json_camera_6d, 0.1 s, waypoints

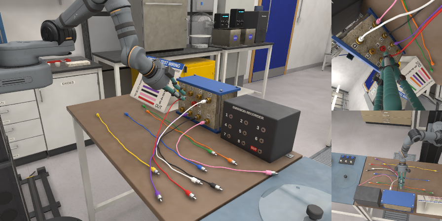R 66 -65 1040, 61 42 67, -51 86 -8, 16. Base. Camera 473, 0 -93 -37
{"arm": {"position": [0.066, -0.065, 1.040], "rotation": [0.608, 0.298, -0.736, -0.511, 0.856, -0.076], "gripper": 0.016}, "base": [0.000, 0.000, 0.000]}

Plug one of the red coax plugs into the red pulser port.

{"arm": {"position": [0.083, -0.032, 1.054], "rotation": [0.561, 0.301, -0.771, -0.527, 0.848, -0.052], "gripper": 0.000}, "base": [0.000, 0.001, 0.000]}
